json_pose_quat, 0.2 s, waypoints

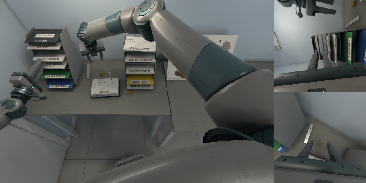R 817 35 142, 37 2 -93, 6 -100 1, 61. L 737 301 256, 95 -31 -1, -1 0 -100, 17. Base. Camera 124 -19 715, 53 -18 -83, -31 -95 0
{"right": {"position": [0.817, 0.035, 0.142], "rotation": [0.003, -0.981, -0.032, -0.191], "gripper": 0.061}, "left": {"position": [0.737, 0.301, 0.256], "rotation": [0.414, -0.420, 0.574, -0.569], "gripper": 0.017}, "base": [0.000, 0.000, 0.000]}

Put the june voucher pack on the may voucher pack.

{"right": {"rotation": [0.004, -0.981, -0.032, -0.191]}, "left": {"position": [0.770, 0.311, 0.270], "rotation": [0.416, -0.416, 0.571, -0.573]}}
